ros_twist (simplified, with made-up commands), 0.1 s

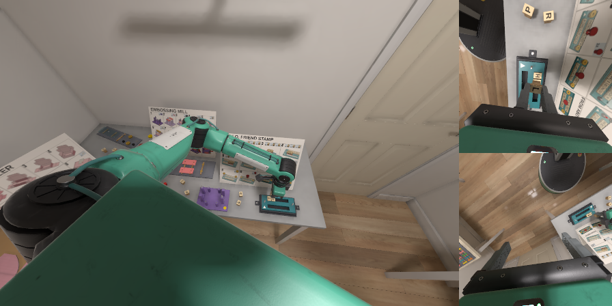R 407 -412 494, 0 0 -100, 0 100 0, 110. L 493 -3 118, -1 0 -100, 96 29 -1, 23. Base. Head 29 52. Camera 122 34 821, 54 30 -78, 48 -88 0

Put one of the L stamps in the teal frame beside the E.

right_twist: {linear: {x: -0.001, y: -0.003, z: -0.001}, angular: {x: 0.00, y: 0.00, z: 0.00}}
right_gripper: {position: 0.110}
left_twist: {linear: {x: 0.051, y: -0.099, z: -0.099}, angular: {x: 0.01, y: -0.01, z: 0.17}}
left_gripper: {position: 0.000}
cmd_vel: {linear: {x: 0.000, y: 0.000}, angular: {z: 0.00}}
head: {pan: 0.00, tilt: 0.00}
